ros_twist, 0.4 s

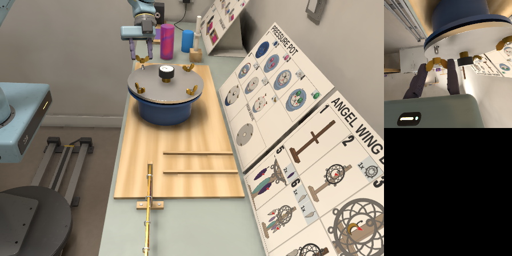R 530 137 161, 12 -64 -76, 98 18 0, 40. Base. Camera 565 -737 549, 11 79 -60, 99 -8 8

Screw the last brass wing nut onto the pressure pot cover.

twist: {linear: {x: 0.000, y: 0.000, z: -0.004}, angular: {x: 0.00, y: 0.00, z: 0.00}}
gripper: {position: 0.030}
cmd_vel: {linear: {x: 0.000, y: 0.000}, angular: {z: 0.000}}
